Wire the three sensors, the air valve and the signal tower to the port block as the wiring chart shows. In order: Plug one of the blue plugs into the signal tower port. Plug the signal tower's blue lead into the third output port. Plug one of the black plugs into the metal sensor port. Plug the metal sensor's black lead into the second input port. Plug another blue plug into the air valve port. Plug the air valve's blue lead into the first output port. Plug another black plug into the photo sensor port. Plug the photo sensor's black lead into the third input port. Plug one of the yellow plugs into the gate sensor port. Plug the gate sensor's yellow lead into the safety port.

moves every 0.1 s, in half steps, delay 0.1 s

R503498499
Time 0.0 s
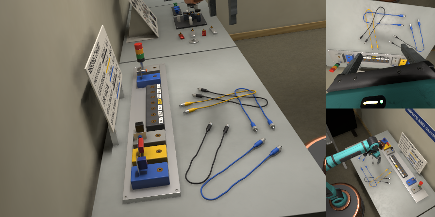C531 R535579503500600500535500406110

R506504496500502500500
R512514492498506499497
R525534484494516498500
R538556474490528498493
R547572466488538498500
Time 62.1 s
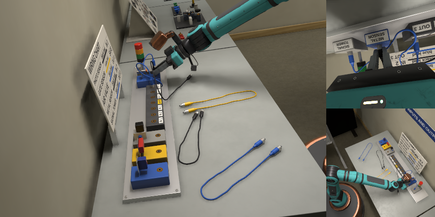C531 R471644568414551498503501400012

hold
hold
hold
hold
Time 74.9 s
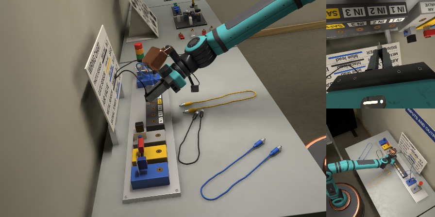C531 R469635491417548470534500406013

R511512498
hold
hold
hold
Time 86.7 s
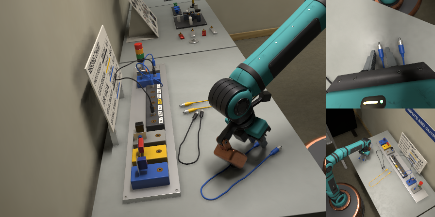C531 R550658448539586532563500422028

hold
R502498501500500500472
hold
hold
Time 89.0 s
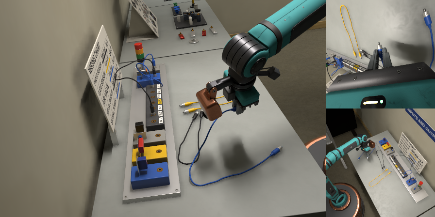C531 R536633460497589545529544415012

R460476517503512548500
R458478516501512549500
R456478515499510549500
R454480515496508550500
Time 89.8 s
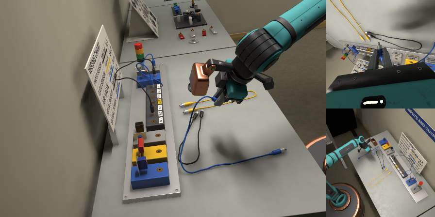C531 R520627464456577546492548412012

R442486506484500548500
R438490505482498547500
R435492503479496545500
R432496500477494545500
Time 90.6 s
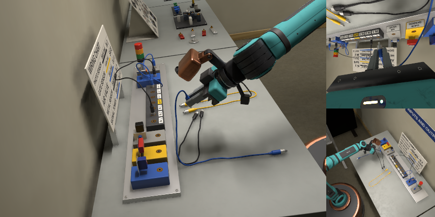C531 R500625464424558529479520404012

R408524483469484525500
R408534483476488519500
R415548483
R424556486492496505500
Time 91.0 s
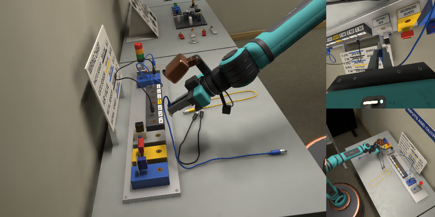C531 R486629462415551515485502401012

R444554490
R463544495
R482526497
hold
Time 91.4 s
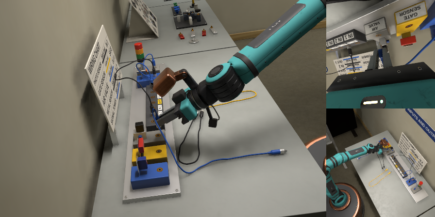C531 R477638460415551512486500401012

hold
hold
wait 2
R500502500
R498504499
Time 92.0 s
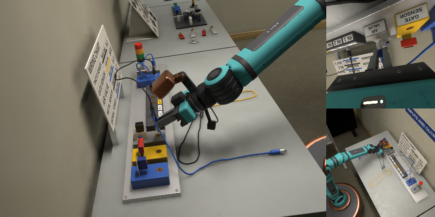C531 R476639460415550512486500401012

R496508499
R496510499
R499510497
R501510498
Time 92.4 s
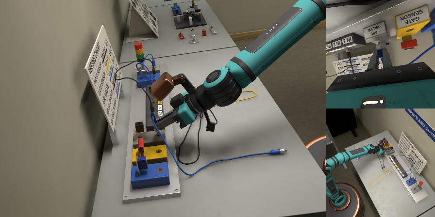C531 R475640460415550512486500401012

R503510499
R502510501
R500510500
R500510500
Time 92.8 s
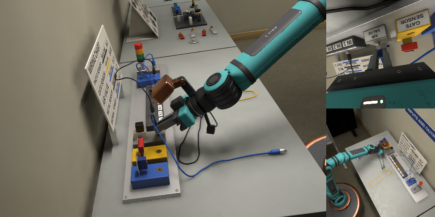C531 R475642460415550512486500401012

R498510499
R498512499
R498512499
R498514499
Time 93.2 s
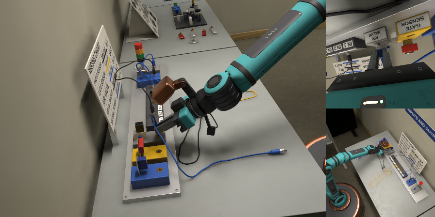C531 R475643460414550513485500401012

R498516499
R498516499
hold
hold
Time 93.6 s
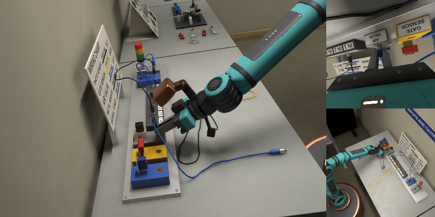C531 R475644460414549513485500401012

hold
R498506499
R498500499
R498496499
R498494499
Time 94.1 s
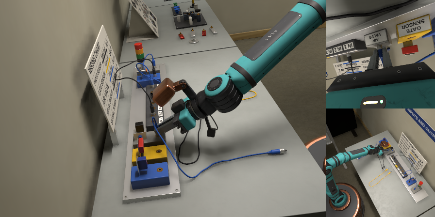C531 R475644460414550513485500401012

R498492499
hold
hold
hold
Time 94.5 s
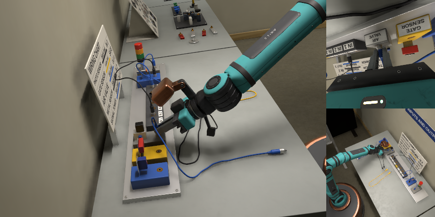C531 R475644460415551513485500401012

hold
R502496501500500500500
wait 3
R502498501500500500515
hold
hold
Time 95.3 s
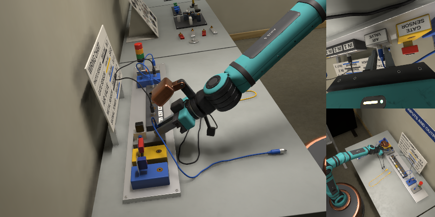C531 R475644460415551513485500401027

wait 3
R511488498499500502500
R523480496
R550466493
R576454492
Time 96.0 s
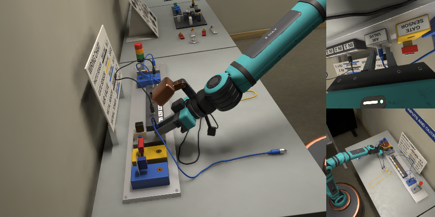C531 R477643459415551513485500401027

R594450488503504499500
R604450485506510496500
R608458481508520490500
R610464479511528483500
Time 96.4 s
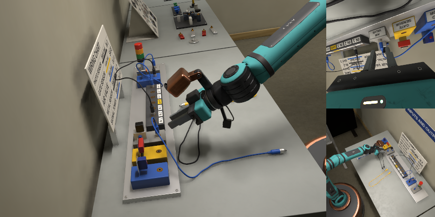C531 R489636458415551514484501401027

R608472479512532474500
R601478480512532468500
R592484481510530463500
R584488482507528460500
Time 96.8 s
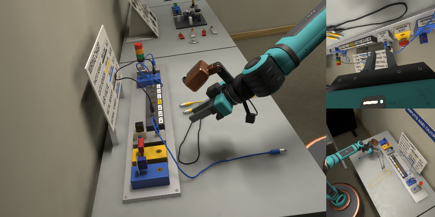C531 R505632455424558530470509405027

R577494482505524457500
R569498481504522455500
R565504482501518451500
R558506481499514451500
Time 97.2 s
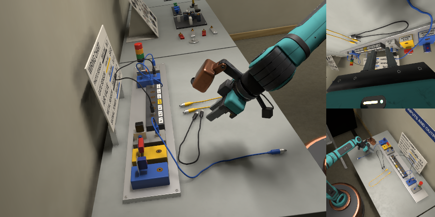C531 R519630451445573542459521411027

R556508481497510452500
R553508479495506451500
R550510480490504452500
R548510480489502451500
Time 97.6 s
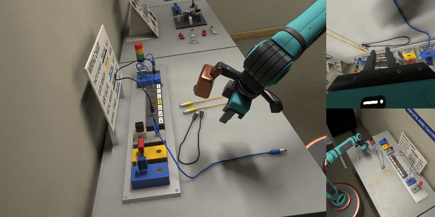C531 R527632448468584543461530413027

R548512482488500453500
R546512481486498452500
R543512482483498453500
R541514481481496454500
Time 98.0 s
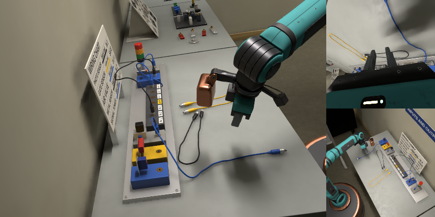C531 R534634445488592538468533411027

R539516482480494456500
R539518482479492458500
R539518482478490457500
R539518482475490459500
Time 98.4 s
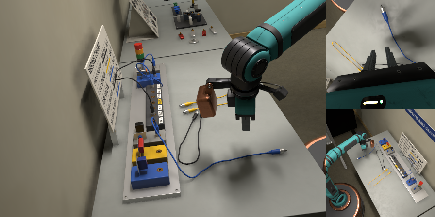C531 R540636442509595529479530407027

R537520482474490460500
R536522484474488462500
R536526484473488464500
R536526484471486463500
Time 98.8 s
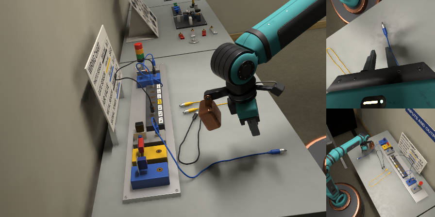C531 R546640439531594516491519402027

R535530485468486465500
R535532487470486467500
R533534491477490476500
R527530495
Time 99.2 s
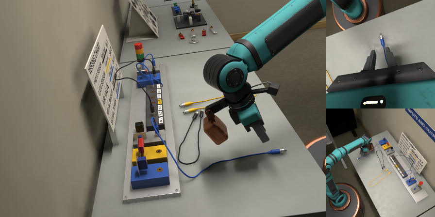C531 R551645437545589505500506400027

R520520499
hold
hold
hold
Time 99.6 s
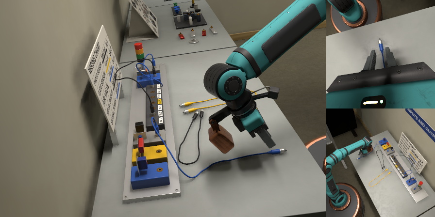C531 R554649436550586502503500400027

hold
R502500501
R503504499
R504508500
R506510500
R508510501
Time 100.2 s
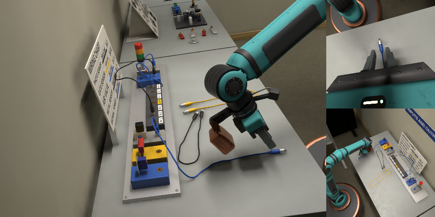C531 R555650436550586501503500400027

R510512502
R510512502
R510512502
R510512502
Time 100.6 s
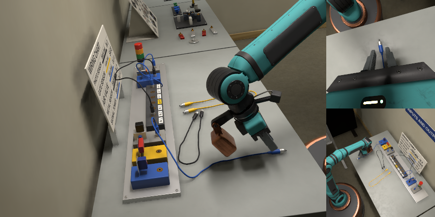C531 R556652436550586501503500400027

R508512501
R508512501
R508512501
R508512501
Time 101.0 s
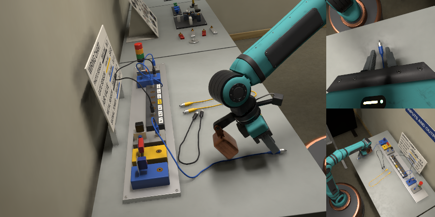C531 R557654436550586501503500400027

R508512501
R508512501
R509510499
R509510499
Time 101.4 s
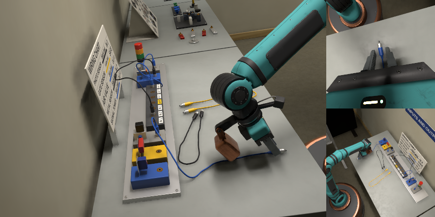C531 R558657436550586501503500400027

R508506501
R506504500
hold
hold
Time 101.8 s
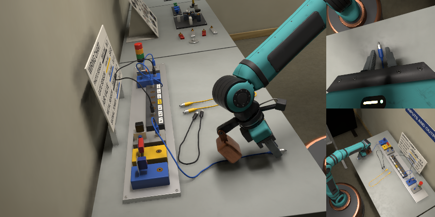C531 R559658436550586501503500400027

hold
R502498501500500500473
hold
hold
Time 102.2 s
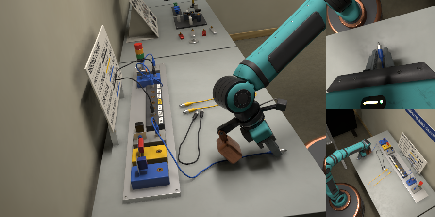C531 R559658436550586501503500400013

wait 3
R500486506
R499472515
R496446533
R497428552496500500500
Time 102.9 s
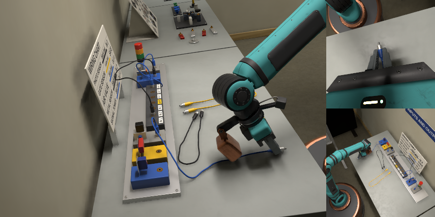C531 R559655438550586501503500400012

R496418569483498504500
R496418578473498509500
R494426585463496514500
R490434588459496519500
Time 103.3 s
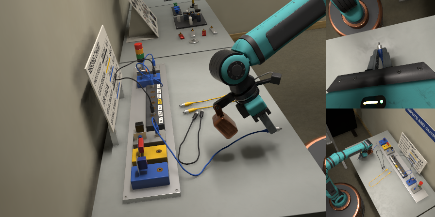C531 R558644447548588494504491400012

R485442591457496522500
R481446591457498524500
R476450592460498528500
R473454590461498530500
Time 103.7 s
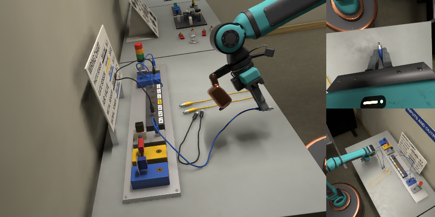C531 R556635461538589474508469405012

R469458589464498533500
R465460587465500536500
R461462586468502539500
R460464585471504543500
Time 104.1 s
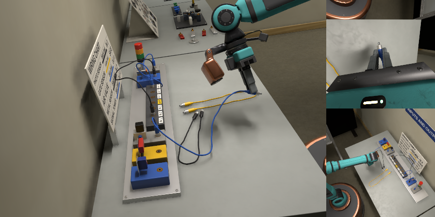C531 R550628477520586454516450415012

R456464584475504544500
R452466582477506545500
R448466581481508546500
R445468580484510548500
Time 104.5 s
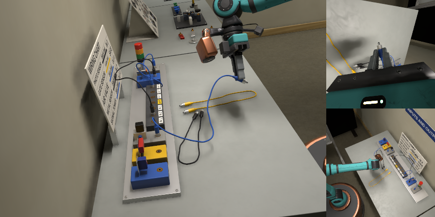C531 R543623488501582443526445421012

R443470579488512549500
R439472577493512548500
R434474574495514547500
R430476572499516549500
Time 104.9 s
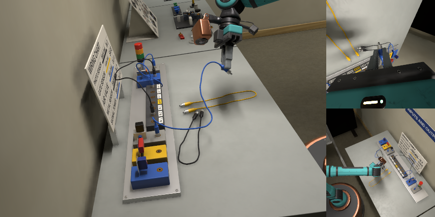C531 R534619501478575438535447423012

R427478571503518548500
R425480570508520548500
R420482566511522545500
R417486563514524544500
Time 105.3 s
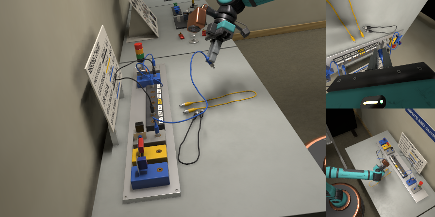C531 R521615513451566444540460418012

R411488561516526542500
R405492559519528539500
R399498554523530536500
R394504550526530533500
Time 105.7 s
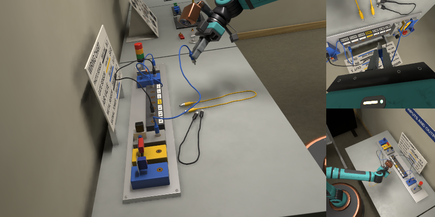C531 R508614522433559455536474411012

R389512540529532530500
R386520532529530526500
R385532517523524519500
R388542503515518512500
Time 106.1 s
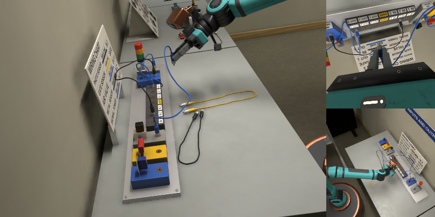C531 R491616529419553475524492403012

R396554487
R407564474
R425578466
R448588463
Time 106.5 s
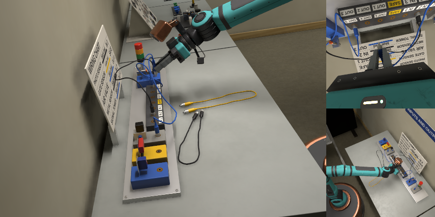C531 R475625528416551483519498402012

R474578471
R494560481
R504532489502500501500
hold
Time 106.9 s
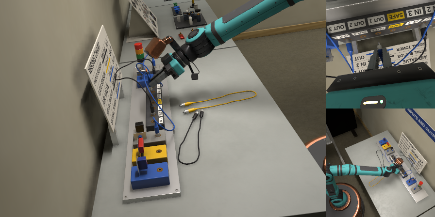C531 R470637523416551483519498402012

hold
hold
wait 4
R501496496
hold
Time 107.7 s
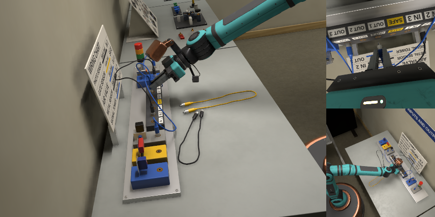C531 R470638523416551483519499402012

hold
R503496499
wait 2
R503500499
R504504500
R504508500
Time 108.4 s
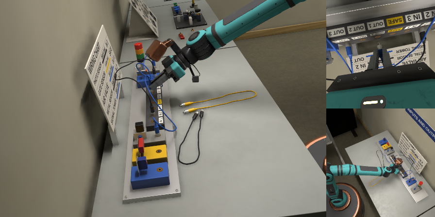C531 R470638523416551483519499402012

R504510500
R504510500
R503512499
R503512499
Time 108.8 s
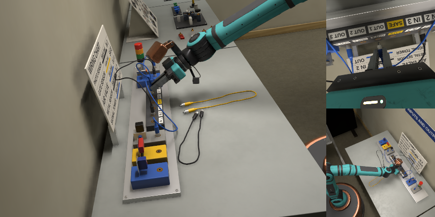C531 R470640523416551483519499402012

R503512499
R503512499
R504510500
R504510500500500500500
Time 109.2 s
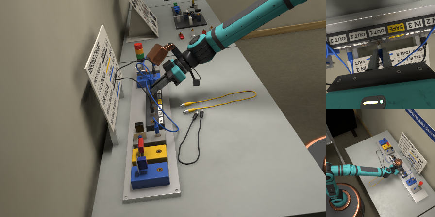C531 R470642523416551483519498402012

R504510500
R504512500
R504514500
R505518498
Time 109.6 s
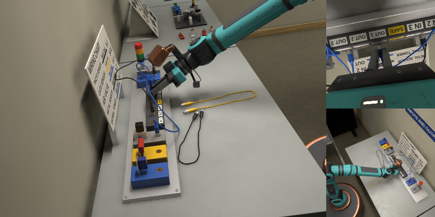C531 R470643523415550483519498402012

R505518498
R505514498
hold
hold
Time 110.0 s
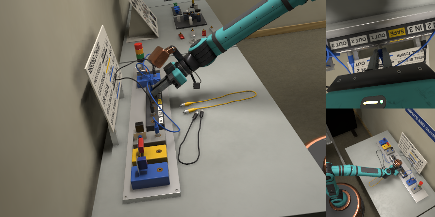C531 R470644523415549483519499402012

hold
R504508500
R504502500
R504498500
R504494500
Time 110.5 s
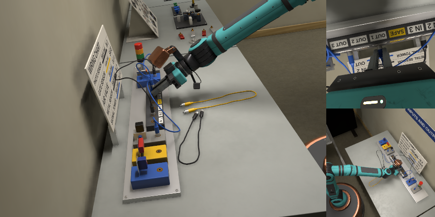C531 R470644523415549483519499402012

hold
hold
hold
hold
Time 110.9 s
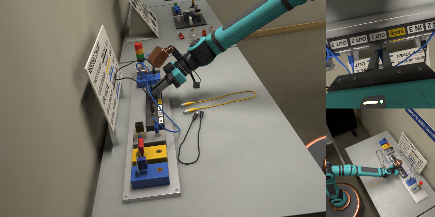C531 R470644523416551483519498402012

hold
R504492500
R505490498
hold
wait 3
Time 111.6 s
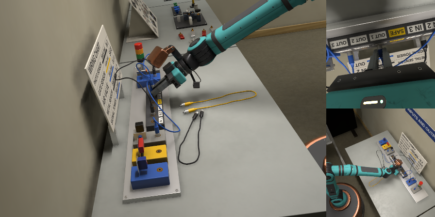C531 R470644523416551484518499402012

hold
R503496499500500500500
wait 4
R503498499
hold
hold
R503498499500500500515
hold
hold
hold
